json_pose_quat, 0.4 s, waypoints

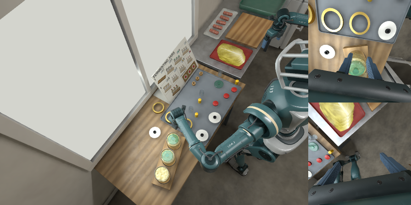R 379 -335 285, 0 0 -100, -17 -99 0, 110. L 360 487 170, 0 0 -100, -98 -21 0, 39. Base. Camera -51 750 1400, 47 -18 -87, -60 -78 -16
{"right": {"position": [0.379, -0.335, 0.285], "rotation": [0.001, -0.996, 0.085, -0.001], "gripper": 0.110}, "left": {"position": [0.360, 0.487, 0.170], "rotation": [0.000, -0.777, 0.629, 0.001], "gripper": 0.039}, "base": [0.000, 0.000, 0.000]}

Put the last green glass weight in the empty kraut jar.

{"left": {"position": [0.395, 0.345, 0.150], "rotation": [-0.003, -0.777, 0.629, -0.001], "gripper": 0.042}}
